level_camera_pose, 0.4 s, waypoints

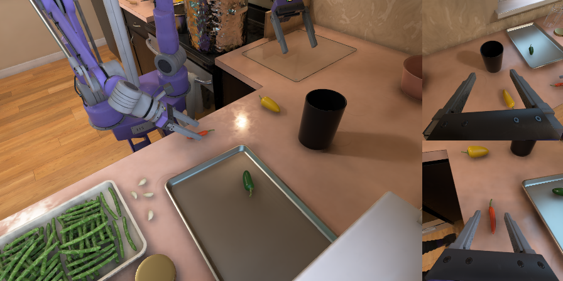R -91 541 597, 72 68 13, 18 0 -98, 55. L 225 340 707, 21 64 -74, -96 0 -27, 80. Camera 570, -6 70 71, 100 8 0
R477635399572568513518500402055 L556585427521564426404500473080

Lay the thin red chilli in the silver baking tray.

R478638399
